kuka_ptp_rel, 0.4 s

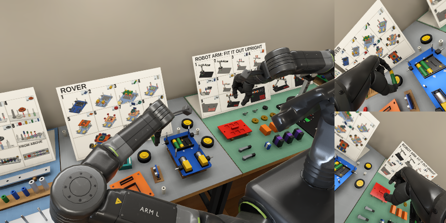R joints 130 42 -82 122 88 -100 85, 424 -130 243, 0 0 -100, 99 -11 0, 18, tips 15 24 124, 15 70 125, 7 43 74, -10 40 66, -21 39 59. L joints 136 53 -116 120 78 -64 64, 499 192 132, 0 0 -100, -99 12 0, 29, tips 15 -16 124, 15 -75 125, 6 -45 62, -10 -43 56, -22 -42 51. Torso joints 183. Base. Camera -50 439 758, 67 -37 -64, -48 -88 0

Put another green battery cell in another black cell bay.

R: PTP_REL {A1 0.38, A2 -0.06, A3 0.26, A4 -0.12, A5 0.31, A6 -0.26, A7 -0.06}
R: GRIP(18.5)
L: PTP_REL {A1 -0.32, A2 -11.15, A3 2.22, A4 -0.16, A5 -0.04, A6 -1.67, A7 11.05}
L: GRIP(13.5)
SET_torso({t1 -2.0})
